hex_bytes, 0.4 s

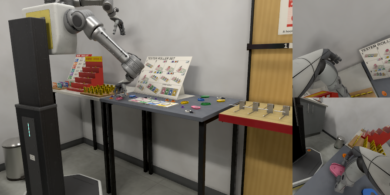R -201 328 1695, -9 98 -15, -86 0 52, 23, tips 15 23 122, 17 76 124, 7 49 68, -11 46 61. L -218 -152 1999, 0 100 0, -51 0 -86, 104, tips 9 10 133, 25 -112 135, 7 -113 135, -11 -113 131. Base. Camera 1196, -1 19 98, 100 3 0

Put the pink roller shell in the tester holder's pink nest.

8277FA73B800800800EDB800800800800800800800800800800800800800800800800800800000800800800800800800800800800800800800800800800
